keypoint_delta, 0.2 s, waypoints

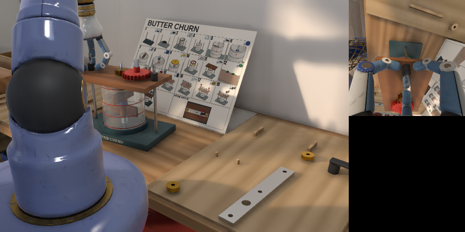R -236 302 1053, 3 100 1, 81 -4 58, 30, tips 0 -23 133, 19 11 132, -20 11 133. Base. Camera 475, -1 39 92, 100 1 0

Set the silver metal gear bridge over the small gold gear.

R500471500503499503496499498t500500500i500500500m500500500 B500500500
